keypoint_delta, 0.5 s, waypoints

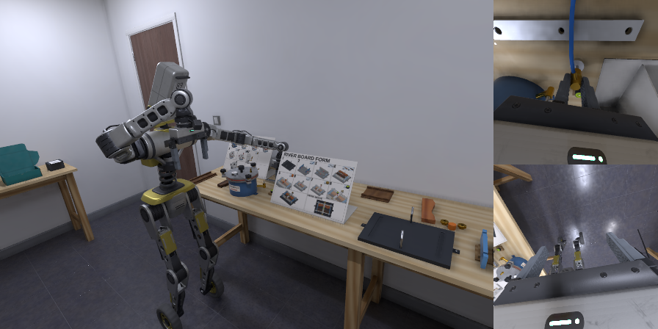R -212 262 842, 0 100 0, -64 0 -77, 110. L 146 636 1487, -18 97 -14, 60 0 -80, 20. Base. Camera 699, -3 33 94, 100 9 0

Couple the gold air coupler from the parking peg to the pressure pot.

R500500500 L499493501487500516512500484 B500500500
